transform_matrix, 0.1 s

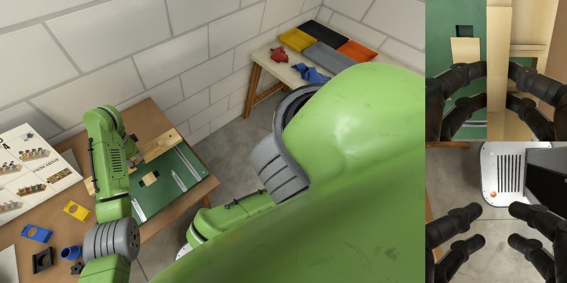R 118 -58 129, 0 0 -100, -100 0 0, 25, tips 19 -20 147, 18 20 147, -18 20 147, -18 -20 147. L 514 7 150, 2 1 -100, 100 0 2, 11, tips 18 14 146, 18 -14 146, -18 -14 146, -18 13 146. Base. Camera 87 -43 813, 39 -31 -87, -61 -79 0
right matrix: -0.002 -1.000 0.003 0.118 -1.000 0.002 0.000 -0.058 0.000 -0.003 -1.000 0.129; gripper: 0.025; thumb: 0.019 -0.020 0.147; index: 0.018 0.020 0.147; middle: -0.018 0.020 0.147; ring: -0.018 -0.020 0.147
left matrix: 0.005 1.000 0.022 0.514 1.000 -0.005 0.008 0.007 0.008 0.021 -1.000 0.150; gripper: 0.011; thumb: 0.018 0.014 0.146; index: 0.018 -0.014 0.146; middle: -0.018 -0.014 0.146; ring: -0.018 0.013 0.146
base: 0.000 0.000 0.000

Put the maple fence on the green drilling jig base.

right matrix: -0.002 -1.000 0.002 0.117 -1.000 0.002 0.000 -0.057 0.000 -0.002 -1.000 0.129; middle: -0.018 0.021 0.147
left matrix: 0.005 0.999 0.035 0.515 1.000 -0.005 0.006 0.009 0.006 0.035 -0.999 0.149; gripper: 0.000; thumb: 0.018 -0.015 0.129; index: 0.018 0.027 0.118; middle: -0.018 0.027 0.119; ring: -0.018 -0.027 0.116
